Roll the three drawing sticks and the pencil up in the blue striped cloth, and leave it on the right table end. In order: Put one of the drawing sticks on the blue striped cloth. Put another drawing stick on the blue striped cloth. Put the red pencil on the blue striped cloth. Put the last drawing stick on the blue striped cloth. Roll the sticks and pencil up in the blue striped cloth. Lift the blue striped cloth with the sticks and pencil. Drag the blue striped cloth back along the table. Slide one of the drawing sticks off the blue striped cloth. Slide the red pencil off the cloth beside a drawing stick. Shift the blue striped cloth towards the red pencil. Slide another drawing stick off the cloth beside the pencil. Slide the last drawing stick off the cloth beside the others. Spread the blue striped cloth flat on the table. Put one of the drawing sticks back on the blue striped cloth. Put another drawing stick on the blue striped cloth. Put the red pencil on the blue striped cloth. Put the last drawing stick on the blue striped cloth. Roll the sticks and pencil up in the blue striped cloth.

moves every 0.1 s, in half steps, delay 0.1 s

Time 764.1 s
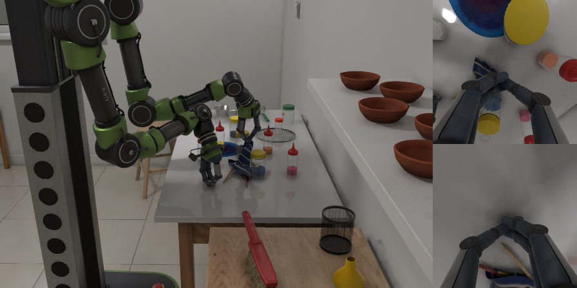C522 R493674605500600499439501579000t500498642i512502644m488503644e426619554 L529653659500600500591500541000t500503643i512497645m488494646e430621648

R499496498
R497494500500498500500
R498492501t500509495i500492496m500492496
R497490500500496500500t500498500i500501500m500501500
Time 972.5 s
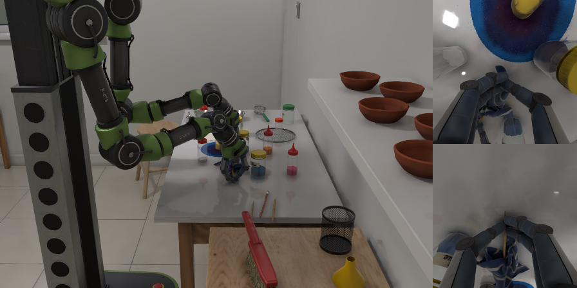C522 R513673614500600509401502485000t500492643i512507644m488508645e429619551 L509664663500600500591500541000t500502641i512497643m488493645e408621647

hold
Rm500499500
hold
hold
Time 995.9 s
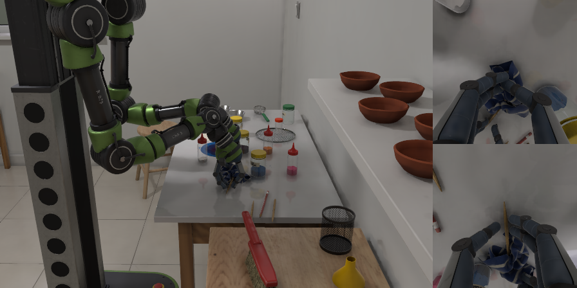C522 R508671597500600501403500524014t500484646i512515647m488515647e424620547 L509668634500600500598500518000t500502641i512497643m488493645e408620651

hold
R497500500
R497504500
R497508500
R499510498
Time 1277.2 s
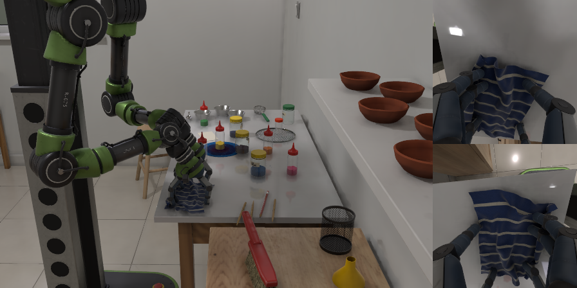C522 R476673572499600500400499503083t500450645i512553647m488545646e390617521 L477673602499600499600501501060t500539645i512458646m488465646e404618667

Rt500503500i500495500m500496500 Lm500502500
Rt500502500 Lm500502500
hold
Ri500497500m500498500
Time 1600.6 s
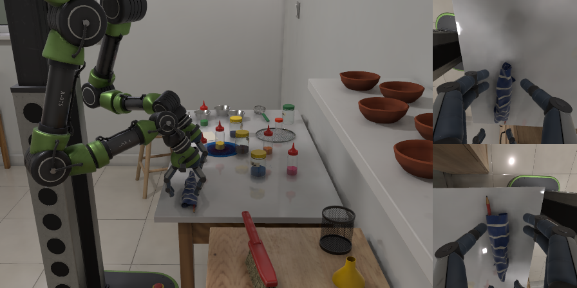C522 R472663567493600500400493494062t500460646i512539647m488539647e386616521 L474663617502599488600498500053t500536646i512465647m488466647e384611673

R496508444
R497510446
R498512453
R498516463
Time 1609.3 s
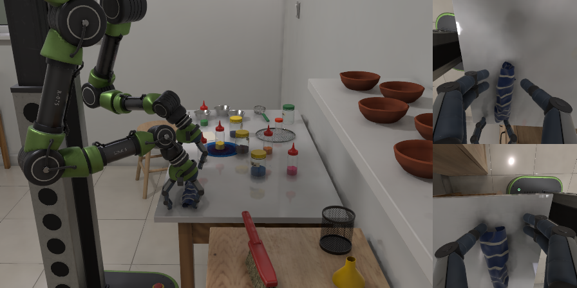C522 R470672566493600500400493497061t500461645i512539647m488539647e383615520 L474663617502599488600498500053t500536646i512465647m488466647e384611673

R501498507
R501498507
R499500508
R499500508501500502500
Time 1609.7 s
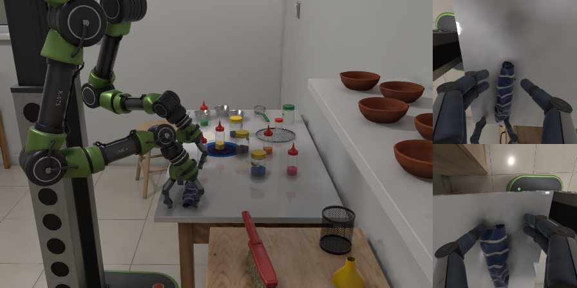C522 R470672567493600500400493497061t500461645i512539647m488539647e384615519 L474663617502599488600498500053t500536646i512465647m488466647e384611673

R499500508
hold
R499500506
hold
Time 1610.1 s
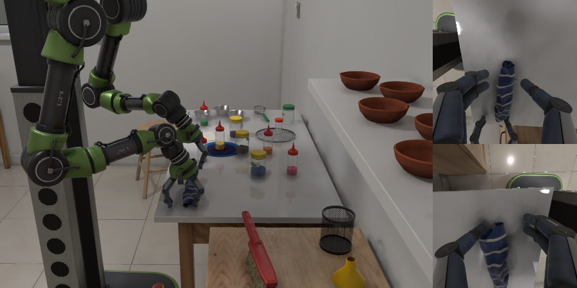C522 R470672568493600500400493497061t500461645i512539647m488539647e385616519 L474663617502599488600498500053t500536646i512465647m488466647e384611673

hold
hold
hold
hold
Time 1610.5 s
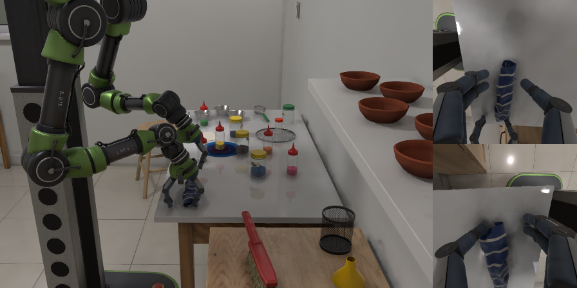C522 R470672569493600500400493497061t500461645i512539647m488539647e386616519 L474663617502599488600498500053t500536646i512465647m488466647e384611673

hold
hold
hold
hold
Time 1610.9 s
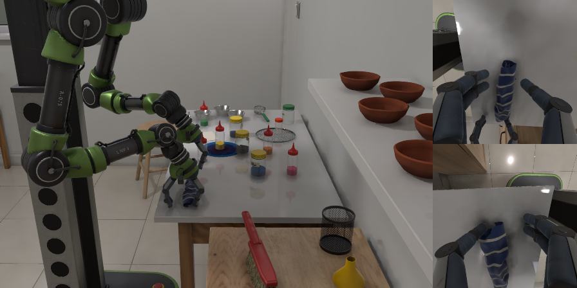C522 R470672569493600500400493497061t500461645i512539647m488539647e386616519 L474663617502599488600498500053t500536646i512465647m488466647e384611673

hold
R500500497
R499500496
R498500491
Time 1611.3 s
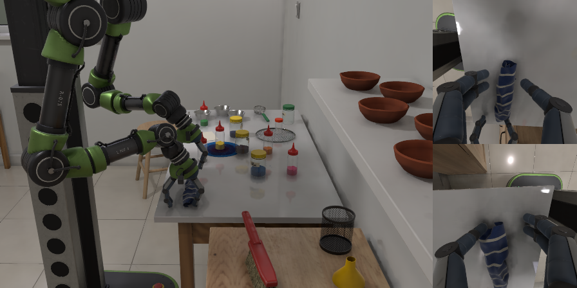C522 R470672569493600500400493497061t500461645i512539647m488539647e385616519 L474663617502599488600498500053t500536646i512465647m488466647e384611673

R498498488
R500498484
R499498480499500498500
R501498479
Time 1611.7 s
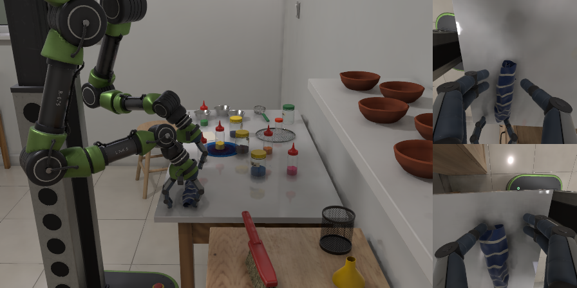C522 R470672567493600500400493497061t500461645i512539647m488539647e384615520 L474663617502599488600498500053t500536646i512465647m488466647e384611673

R501496479
R502492480
R500490482
R500488482
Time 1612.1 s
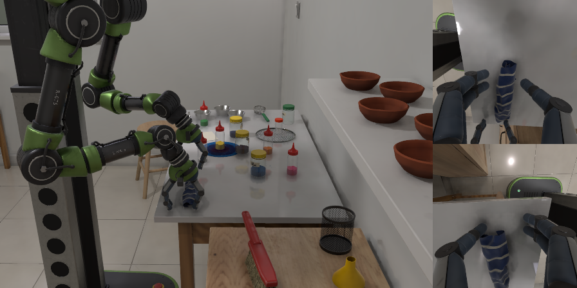C522 R470672563493600500400493497061t500461645i512539647m488539647e382614520 L474663617502599488600498500053t500536646i512465647m488466647e384611673

R500488482
R500486482
R499488483
R500488484
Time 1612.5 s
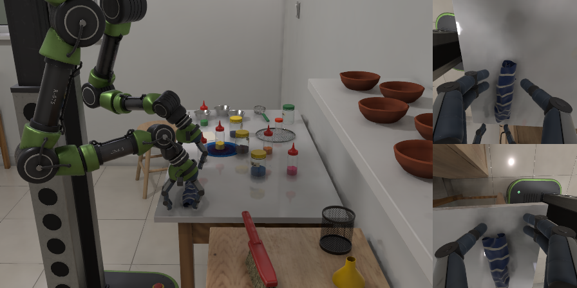C522 R470669560493600500400493497061t500461645i512539647m488539647e379614522 L474663617502599488600498500053t500536646i512465647m488466647e384611673

R500490487
R500494490
R499496493
hold
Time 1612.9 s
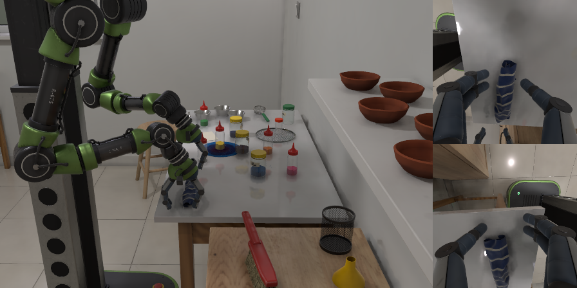C522 R470668557493600500400493497061t500461645i512539647m488539647e378614523 L474663617502599488600498500053t500536646i512465647m488466647e384611673

hold
hold
R500496500t500499500i500501500m500501500 L501496502t500502500i500498500m500497500
R500490500t500496500i500504500m500504500 L501492502t500504500i500496500m500496500
R500484500t500494500i500505500m500505500 L503486500t500507500i500494500m500493500
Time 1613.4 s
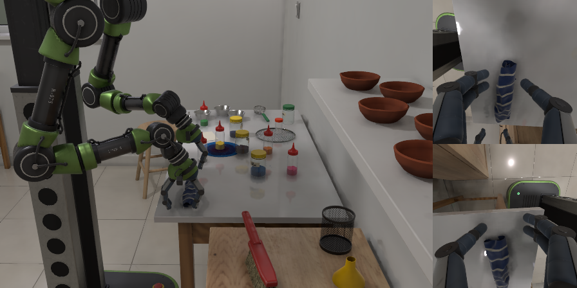C522 R470667557493600500400493497061t500461645i512539647m488539647e377613523 L474663617502599488600498500053t500536646i512465647m488465647e384611673

R500476500t500496500i500504500m500503500 L503480500t500503500i500497500m500497500
R500468500t500491500i500508500m500508500 L504474502t500510500i500490500m500490500
R500462500t500496500i500504500m500504500 L504470502t500504500i500496500m500496500
R501458502t500489500i500511500m500511500 L506468501t500511500i500489500m500489500
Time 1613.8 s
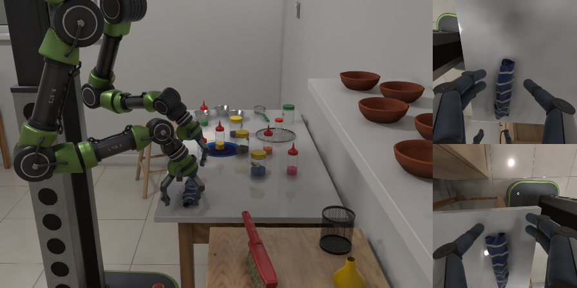C522 R470664557493600500400493497073t500454646i512544647m488544647e378614523 L475659618502599488600498500065t500542646i512459647m488459647e384611672

R500458500t500496500i500504500m500504500 L507468499t500504500i500496500m500496500
R500458500t500489500i500511500m500511500 L507466499t500511500i500489500m500489500
R498458501t500496500i500505500m500505500 L506466501t500504500i500495500m500495500
R498460501t500489500i500512500m500512500 L506466501t500511500i500488500m500488500
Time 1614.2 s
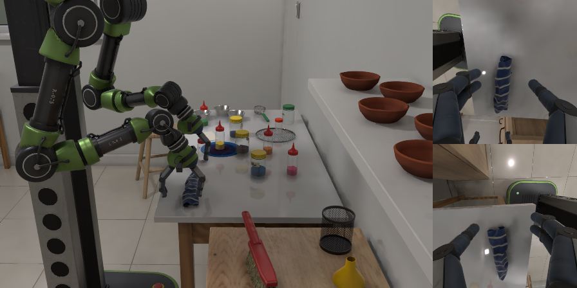C522 R471656557493600500400493497090t500446646i512553647m488552647e379614523 L476654618502599488600498500083t500551646i512451647m488450647e385612671

R498460501t500496500i500505500m500505500 L507466499t500505499i500495499m500495499
R500464500t500489499i500511499m500512499 L507470499t500512499i500488499m500488499
R500470500t500495499i500505499m500505499 L507474499t500505500i500495500m500495500
R500478500t500491501i500510500m500509500 L503480500t500512500i500488500m500489500
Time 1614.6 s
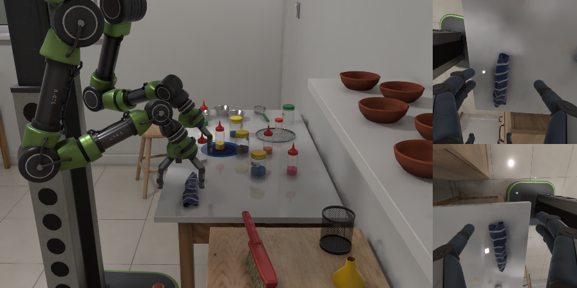C522 R470649557493600500400493497109t500437646i512563647m488563647e380615524 L477648618502599488600498500103t500561645i512441647m488440647e387613669

R500484500t500493501i500508500m500508500 L503486500t500508501i500492501m500491500
Rt500493500 Lt500508500i500491500m500491500
Rt500497499 L500496500t500504500i500496500
L500498500
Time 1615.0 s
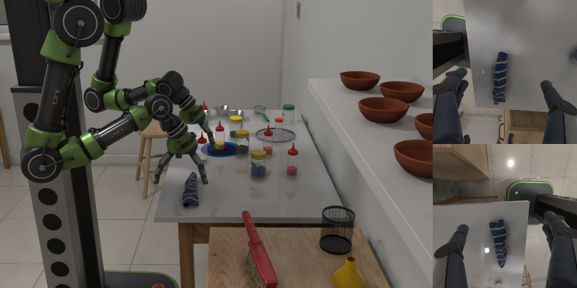C522 R471646557493600500400493497126t500426646i512574647m488574647e381615524 L478645618502599488600498500126t500573646i512428647m488428647e388613668

hold
hold
hold
R497492500e500494500 L500494500e500494500
R497482500e500484500 L500482500e500482500
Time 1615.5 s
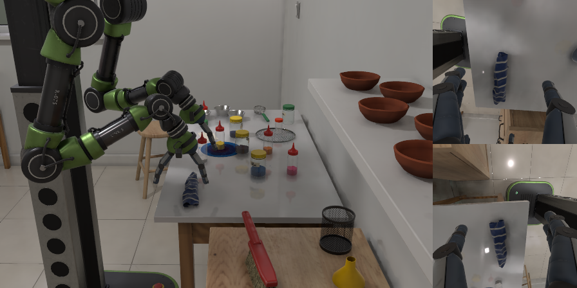C522 R471646557493600500400493497126t500425645i512574647m488574647e381615524 L478645618502599488600498500126t500575646i512426647m488426647e388614668

R500468500e500468500 L500468500e500468500
R500456500e501456502 L500456500e500456500
R500444500e503450500 L499444498e500450500
R498436501e504450502 L497436500e502448499
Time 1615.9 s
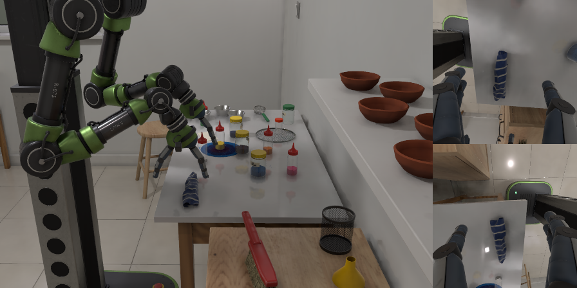C522 R471640557493600500400493497126t500425645i512574647m488574647e382611525 L478639618502599488600498500126t500575646i512426647m488426647e388609667

R500440500e504450502 L497438500e502450499
R500444500e503450500 L498444501e502450499
R500448500e500450500 L500448500e500450500
R500448500e500448500 L500448500e500448500
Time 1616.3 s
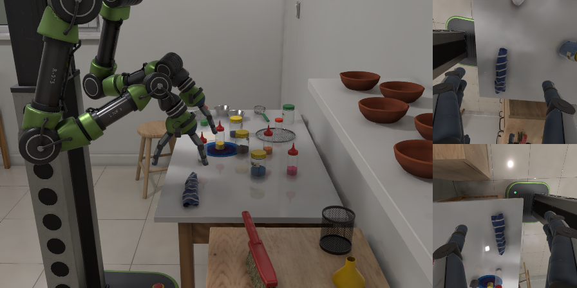C522 R471630557493600500400493497126t500425645i512574647m488574647e382602525 L478629618502599488600498500126t500575646i512426647m488426647e389600667

R500448500e500448500 L500448500e500448500
R499448498e500448500 L500448500e500448500
R497450500e500448500 L500450500e498448501
R498450501e499448498 L500450500e498448501
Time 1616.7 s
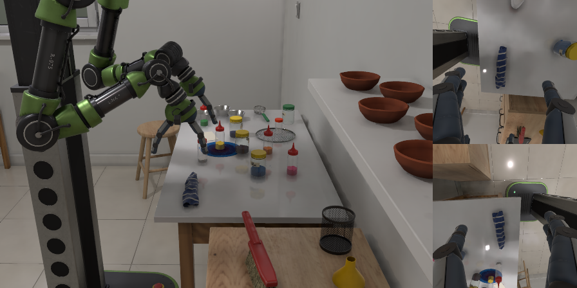C522 R471621557493600500400493497126t500425645i512574647m488574647e382593525 L478619618502599488600498500126t500575646i512426647m488426647e389591667

R498448501e500448500 L498448501e498448501
R500450500e500448500 L498450501e498448501
R500448500e500450500 L497448500e500448500
R500448500e500450500 L499448498e500448500
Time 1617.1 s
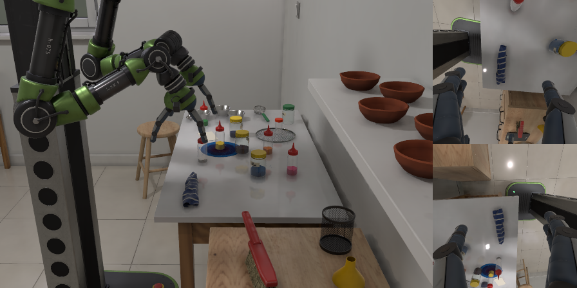C522 R470612557493600500400493497126t500425645i512574647m488574647e382584525 L478611618502599488600498500126t500575646i512426647m488426647e389582667

R500448500e500448500 L499448498e500448500
R499454498e497446500 L500454500e498446501
R499464498e496448498 L500464500e496448501
R497478500e496464498 L498478501e496464501
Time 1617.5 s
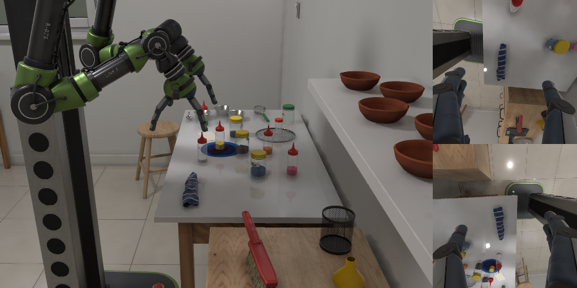C522 R471603557493600500400493497126t500425645i512574647m488574647e382575525 L478602618502599488600498500126t500575646i512426647m488426647e389573667

hold
R498496501
hold
hold
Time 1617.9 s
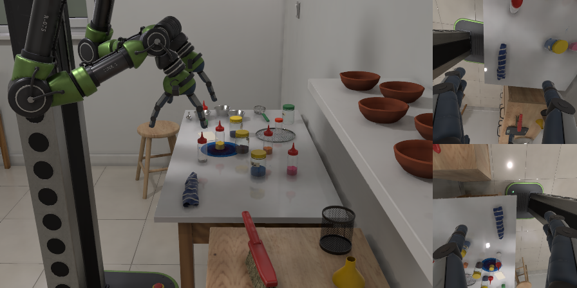C522 R470601557493600500400493497126t500425645i512574647m488574647e381570524 L478600618502599488600498500126t500575646i512426647m488426647e388568668

hold
hold
hold
hold
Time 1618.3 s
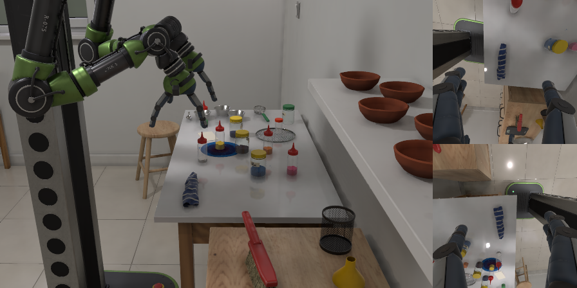C522 R470601557493600500400493497126t500425645i512574647m488574647e381570524 L478600618502599488600498500126t500575646i512426647m488426647e388568668

hold
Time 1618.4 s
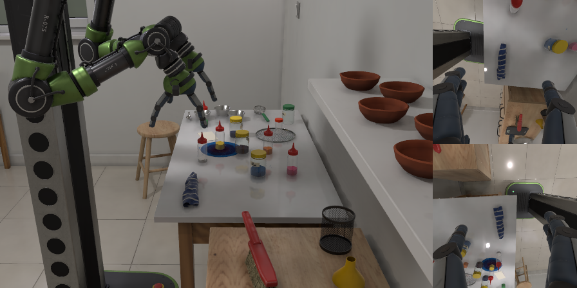C522 R470601557493600500400493497126t500425645i512574647m488574647e381570524 L478600618502599488600498500126t500575646i512426647m488426647e388568668

hold
hold
hold
hold
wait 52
done
